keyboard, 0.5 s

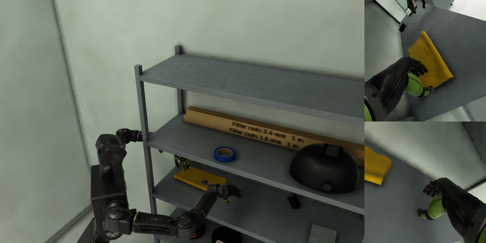R 229 1286 1426, 21 96 18, 72 -28 64, 51, tips 15 14 124, 21 80 125, 4 79 125, -13 80 121, -27 82 109. L -57 1314 1769, 4 100 6, -84 0 54, 42, tips 15 -19 125, 21 -75 126, 4 -76 126, -13 -76 121, -27 -78 110. Camera 1371, -2 48 88, 100 4 0

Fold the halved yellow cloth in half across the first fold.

L> a1 f33 w1
